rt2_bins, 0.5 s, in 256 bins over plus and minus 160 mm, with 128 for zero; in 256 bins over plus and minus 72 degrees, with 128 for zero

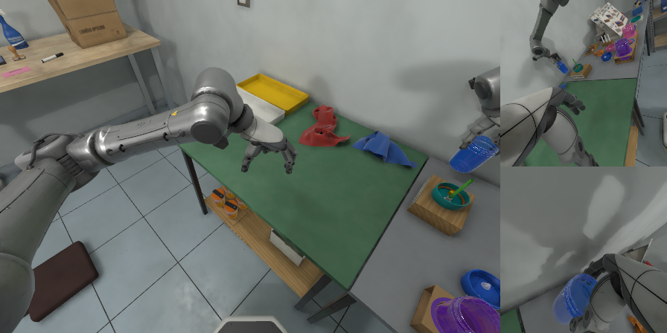R 619 -722 145, 1 0 -100, -25 -97 0, 70, tips 12 8 134, 26 95 136, 7 95 135, -11 46 60. L 495 -46 191, 0 0 -100, -9 100 0, 96, tips 9 5 134, 26 -107 135, 7 -107 136, -11 -43 71. Base. Camera 135 -3 607, 66 0 -75, 0 -100 0

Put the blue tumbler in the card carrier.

0 128 128 190 128 128 128 118 128 128 128 128 128 128 128 128 128 128 128 128 128 128 128 128 128 128 19 128 128 128 128 128 128 128 128 128 128 128 128 128 128 128
